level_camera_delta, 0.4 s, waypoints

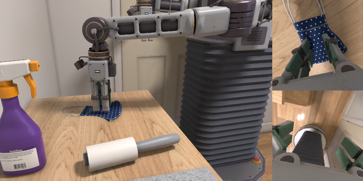R 37 107 1002, 0 100 0, -23 0 97, 112. L -112 269 608, 0 100 1, 2 -1 100, 34. Camera 1098, 0 35 94, 100 0 0

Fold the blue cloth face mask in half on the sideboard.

R500500500500500500500 L500511500
